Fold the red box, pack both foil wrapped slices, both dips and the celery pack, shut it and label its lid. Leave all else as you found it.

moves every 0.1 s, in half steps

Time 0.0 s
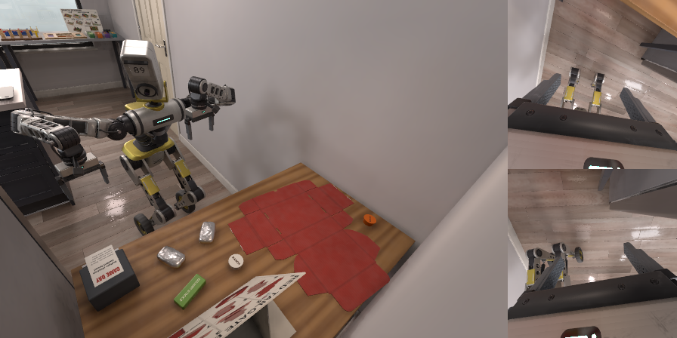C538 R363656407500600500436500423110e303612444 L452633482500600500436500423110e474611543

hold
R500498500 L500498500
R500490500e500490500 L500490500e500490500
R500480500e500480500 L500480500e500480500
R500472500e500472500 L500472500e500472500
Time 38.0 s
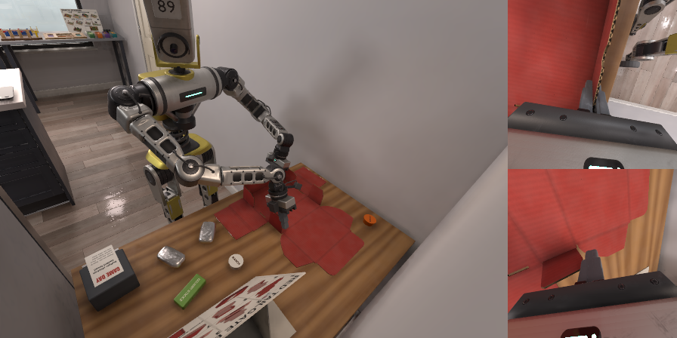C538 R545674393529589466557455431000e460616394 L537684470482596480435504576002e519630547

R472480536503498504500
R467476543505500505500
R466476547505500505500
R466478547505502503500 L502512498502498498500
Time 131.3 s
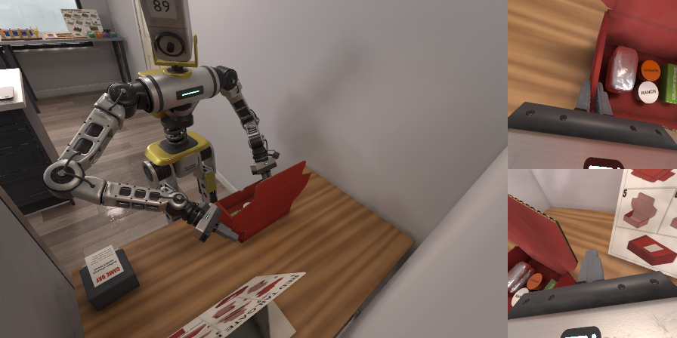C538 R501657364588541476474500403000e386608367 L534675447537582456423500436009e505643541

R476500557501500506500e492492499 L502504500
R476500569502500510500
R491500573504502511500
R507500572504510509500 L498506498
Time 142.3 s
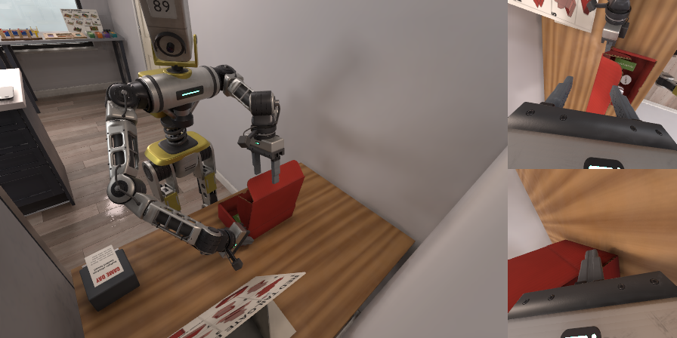C538 R513678378559564548450577460000e416625379 L520609385514597483438523575069e519589458

L513508483510500508500e485468486
L513508481510500508500
L513506483510500508500
L513506481510500508500
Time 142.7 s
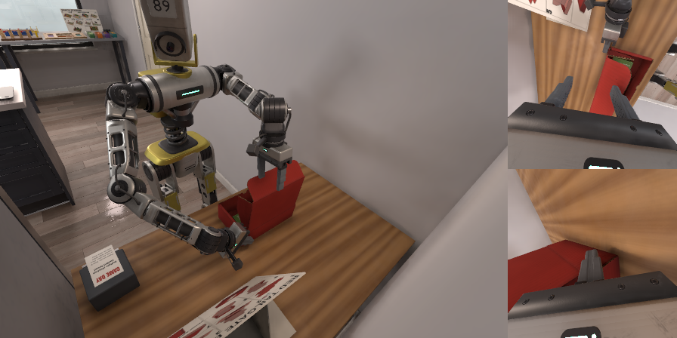C538 R513678378559564548450577460000e416625379 L523611381507599491437512577069e514581454

L513506483510500508500
L510506490507500505500
hold
hold
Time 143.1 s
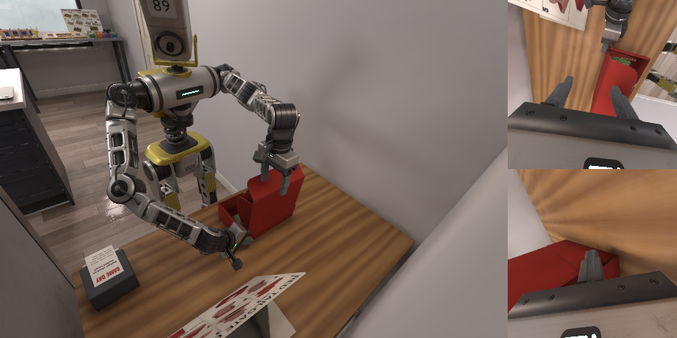C538 R513678378559564548450577460000e416625379 L525612379503600496437505577069e504572449

hold
hold
L492512510
L484524521500498500500
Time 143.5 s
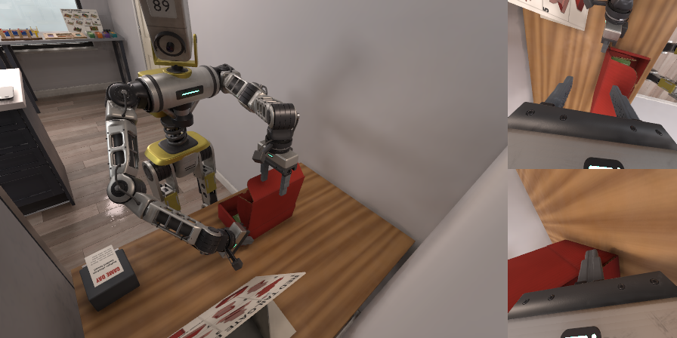C538 R513678378559564548450577460000e416625379 L524613379504600496437506577069e508576450

L482530526
L480526526e537544524
L475524531e543532533
L470526538e545526536
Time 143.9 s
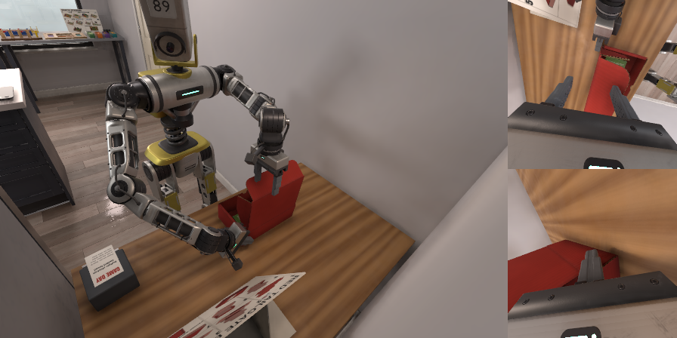C538 R513678378559564548450577460000e416625379 L519619385504600495436506577069e517587456

L468530538e539524534
L468536538e534520532
L470538536e532510531
L474542533e525514528
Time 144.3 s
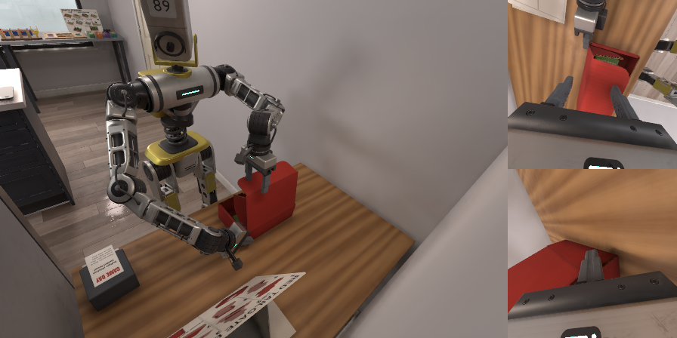C538 R513677378559564548450577460000e416625379 L512626394504600495436506577069e526591464

L477546529e517526523
L478548526e509532517
L478548524500500498500e508532519
L480550522495500497500e508534523
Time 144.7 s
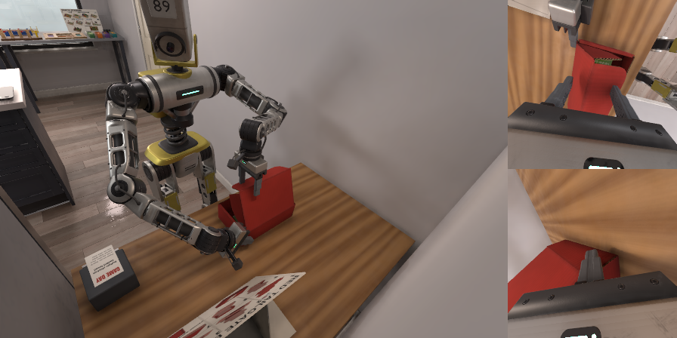C538 R513678378559564548450577460000e416625379 L507636400504600496436506577069e529597469

L480550522491500494500e511534528
L482550522486500488500
L483548519481500483500
L485548517476498480500
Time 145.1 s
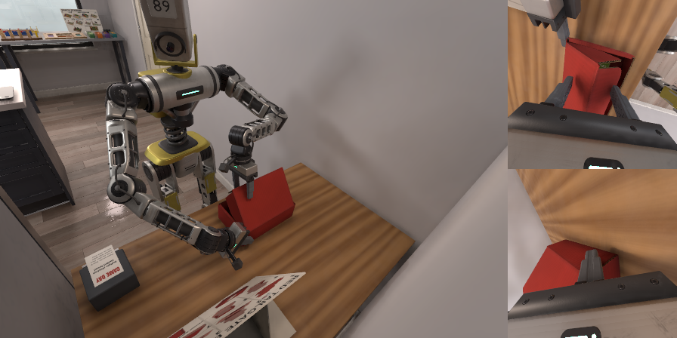C538 R513678378559564548450577460000e416625379 L503646406512598486437518576069e531604476

L487546517471498477500
L486544515469500473500
L488546512468500471500
L492544510469500473500
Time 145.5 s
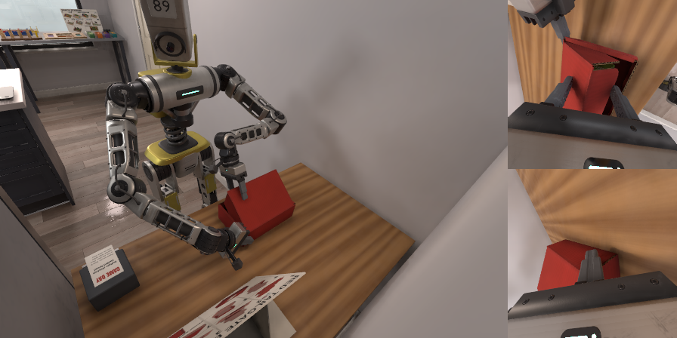C538 R513678378559564548450577460000e416625379 L499656410530588464443547568070e532612482

L495530505479500484500
L498512500491500494500
hold
hold
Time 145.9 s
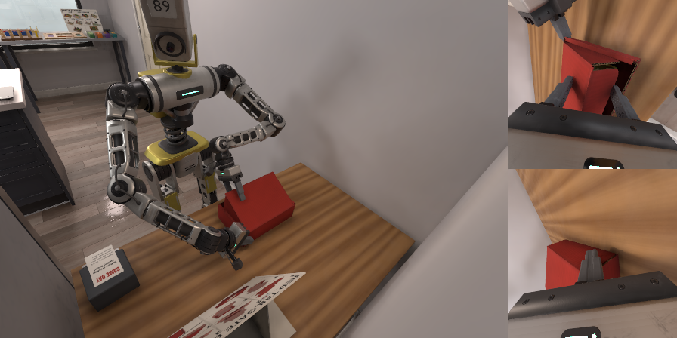C538 R513678378559564548450577460000e416625379 L498660411537582456448558563070e531615484

L505506495519500515500
L507514493536500530500
L508518490543500535500
L503518495541500535515
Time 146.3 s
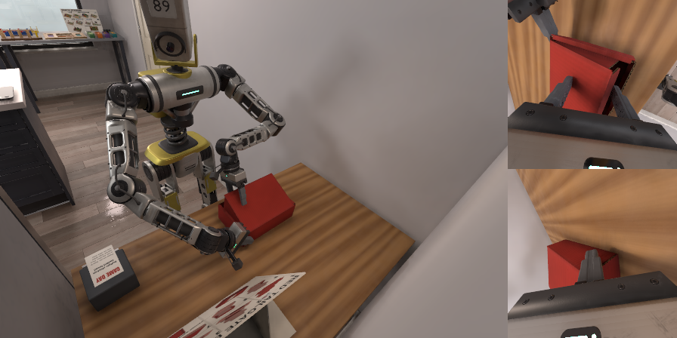C538 R513677378560564548450577460000e416625379 L499662410521595475440532573070e531613481

L495516507529500525500
L487516517517500513530
L484512521510500508500
L483510519510500510505
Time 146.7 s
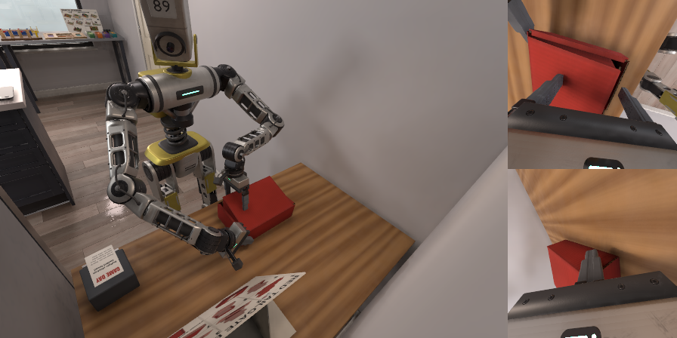C538 R513678378559564548450577460000e416625379 L497665412508599490437513576102e529614480

L488514514514500512500
L492516510514500512500
L493516507514500512500
L497514505512500510500
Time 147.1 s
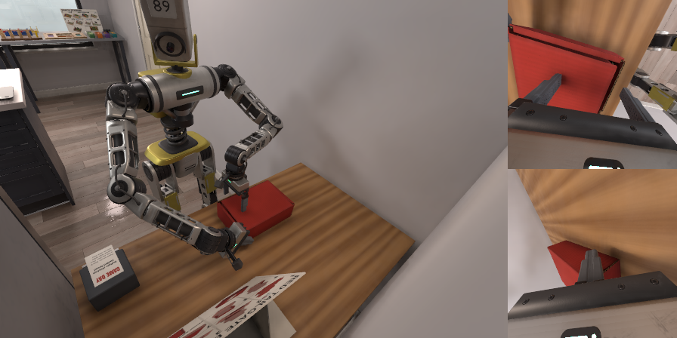C538 R513678378559564548450577460000e416625379 L495668415500600500436501577108e528615479

hold
L498504500503500504500
hold
hold
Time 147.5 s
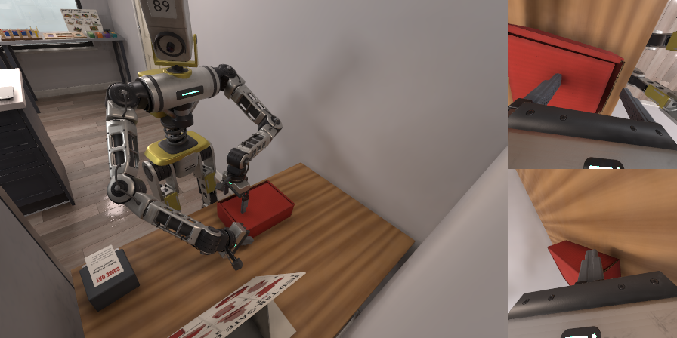C538 R513678378559564548450577460000e416625379 L495669415498600502436497577108e527615478

hold
R473472474498502500500 L498472502
R446440451497502505500 L497442505
R440420460489502516500 L495428505
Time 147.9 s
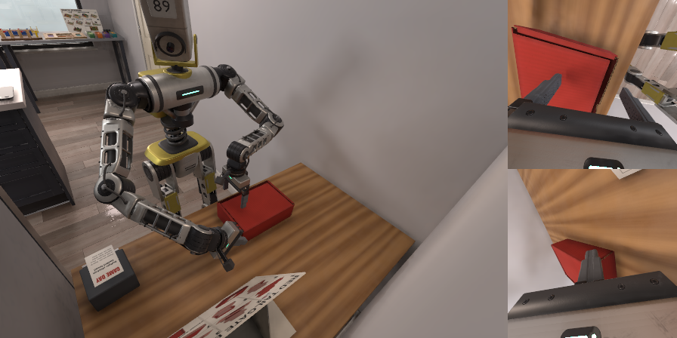C538 R506669371558567546447574459000e410623375 L494660415497600502436496577108e529613478

R446420484476498523500e447436455 L500434512
R439448487449482509500 L527456536496500503500
R427480479427464491500 L551478558493500507500
R425496477420454484500 L561492568493502507500e550494594
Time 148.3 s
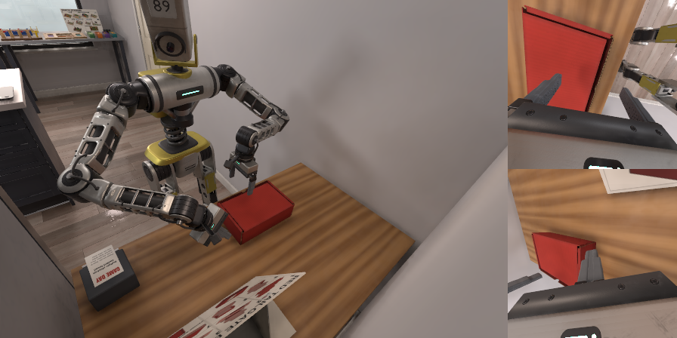C538 R491659367551583521456546423000e395611368 L502652425494600499436497577108e535610486

R427500477420452484500 L565498567493502505500
R429500477420452484500 L565504567493502505500
R431500480422454486500 L565506567495504505500
R446498485435460490500 L565504567495506505500
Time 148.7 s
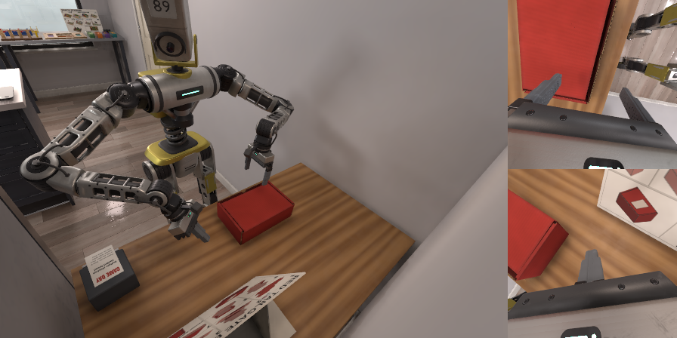C538 R476659363559580490491493401000e374604369 L516652440490599494439499579108e543608509

R463496488452470495500 L563504564495506505500
R480498491475484496500 L553502553494504503500
R493500497492496499500 L538502540496504503500
L520500521
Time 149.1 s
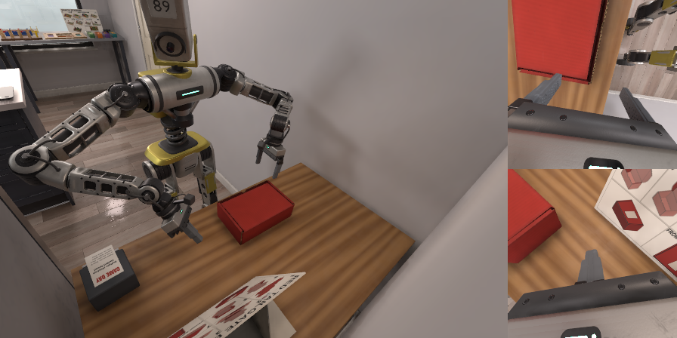C538 R472659362561577482502476403000e368600371 L527653450487599490441500581108e544605526

hold
hold
L500500500
B499500499
B491500489
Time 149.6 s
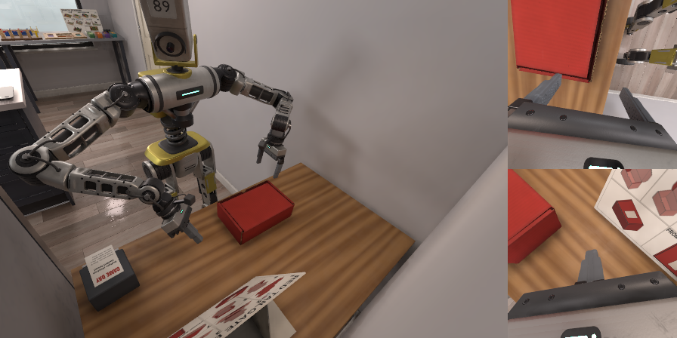C538 R472659361561577482501477403000e368600371 L527653451487599491442500581108e544605527

B476501473
R496498501 L496498501 B463501459
L494496501 B459501454
B465501461
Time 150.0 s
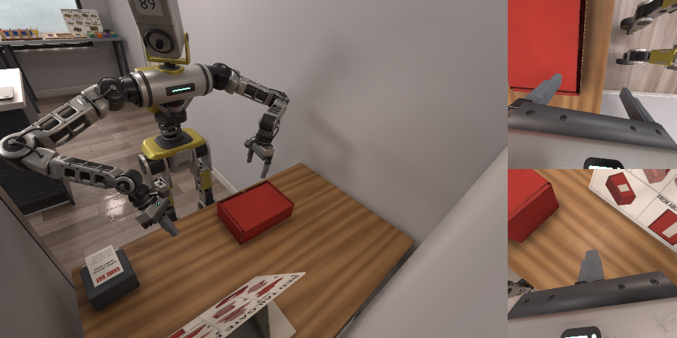C538 R448659367559577476490477403000e346600388 L512653450486599492451500587108e538605523

B479501477
hold
L506502499
L504502499
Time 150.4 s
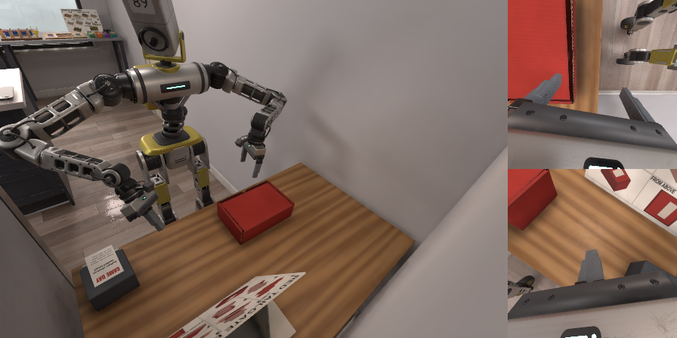C538 R440659370558577473486477404000e338600395 L508653450486599493454500589108e536605523

hold
hold
hold
hold
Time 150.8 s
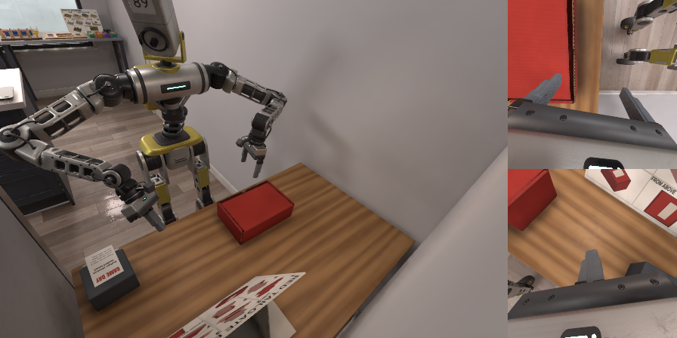C538 R440659370558577473487477404000e338601395 L508653450486599493454500589108e536605523

R465500498478494504514
R430498497456488506517
R408492497449484509500
R399486492446482514509
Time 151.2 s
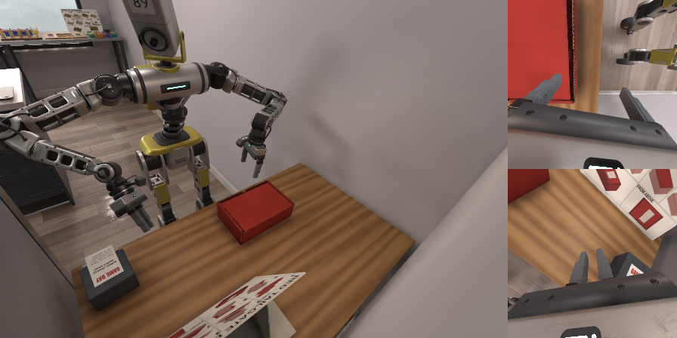C538 R427658369557571458495452412017e329593400 L508653450486599493454500589108e536605523

R396482489446480516500
R396480487450480517500
R395484483453478521500
R394490479454476525500e480436536
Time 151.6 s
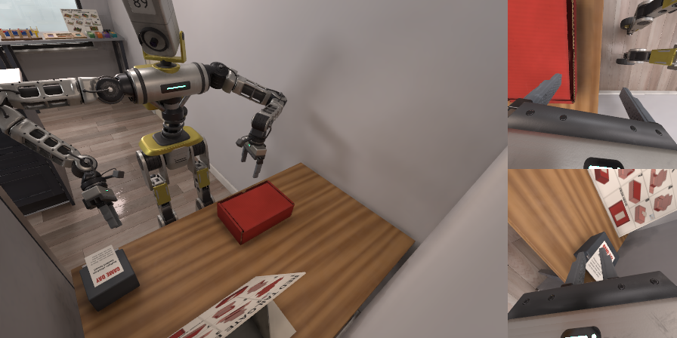C538 R403654366556559442516423438026e320573408 L508653450486599493454500589108e536605523

R410498478462478523500
R434504482471480518500
R463506488484488511500
R489504496495496505500
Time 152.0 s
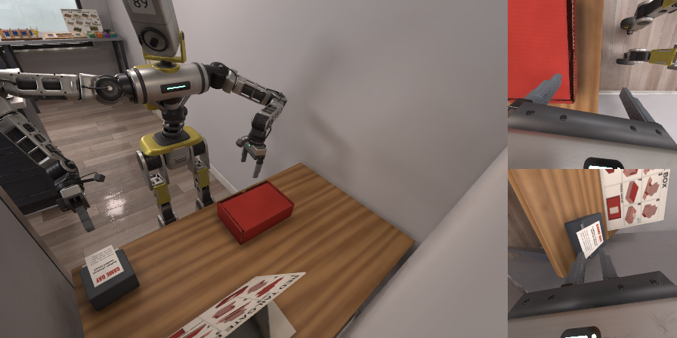C538 R388655363557553437535415460026e318567413 L508653450486599493454500589108e536605523

hold
R500500500
R500500498498500498500
R501520494491500494500
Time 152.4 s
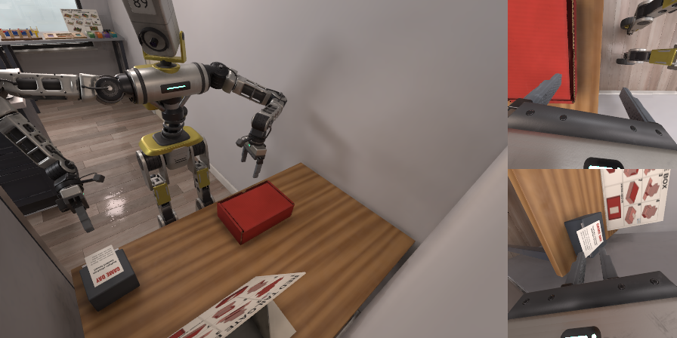C538 R387655363557553437535415461026e318567413 L508653450486599493454500589108e536605523

R502546491483500485500
R506558491478500480500
R509558492476500478500
R519542480483500487500
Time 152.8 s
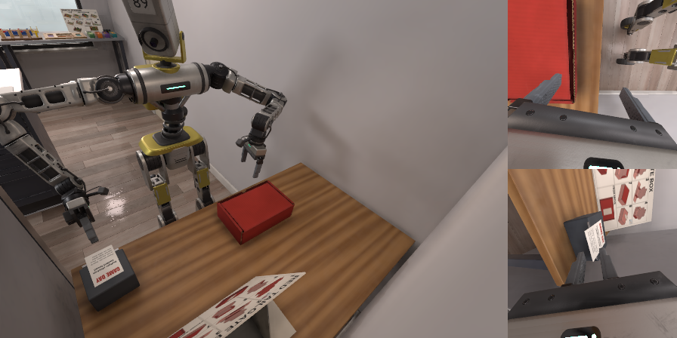C538 R389666360563534430522406475026e322584406 L508653450486599493454500589108e536605523

R534524463495500495500
R537510459
R531504468
R517500481
